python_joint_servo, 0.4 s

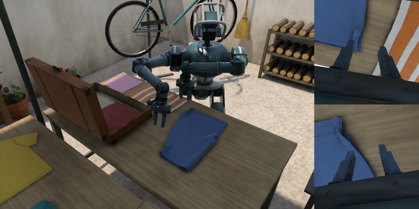R joints 103 44 -102 82 -96 75 -107, 604 -277 114, 35 -7 -94, -52 -84 -13, 45. L joints 106 -10 -92 95 98 -86 70, 314 -138 112, 13 0 -99, -57 -82 -8, 45. Torso joints 249. Base. Camera 1720 -152 1013, -82 -10 -56, -10 99 -2
right.servo_j([1.795, 0.764, -1.775, 1.436, -1.681, 1.313, -1.870])
right.gripper.move(0.045)
left.servo_j([1.855, -0.174, -1.613, 1.663, 1.713, -1.493, 1.221])
left.gripper.move(0.045)
torso.move(0.249)
base.move(0.000, 0.000, 0.000)

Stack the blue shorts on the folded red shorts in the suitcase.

right.servo_j([1.834, 0.760, -1.760, 1.456, -1.642, 1.392, -1.870])
left.servo_j([1.866, -0.159, -1.571, 1.624, 1.745, -1.520, 1.171])
